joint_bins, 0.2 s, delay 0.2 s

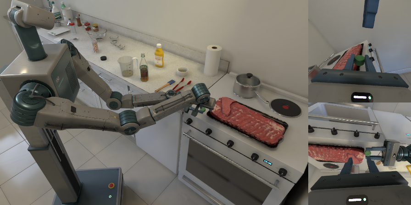R joints 59 -12 53 16 -87 -45, 835 -14 1100, 33 43 -84, -83 56 -4, 43. L joints 33 -6 64 -112 34 -105, 842 60 1026, 82 -57 -6, -51 -67 -54, 30. Torso joints 849. Camera 529 -861 1854, 2 77 -64, 100 -5 -3

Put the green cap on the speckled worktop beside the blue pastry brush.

128 128 128 128 128 128 255 112 135 147 140 108 130 48 128
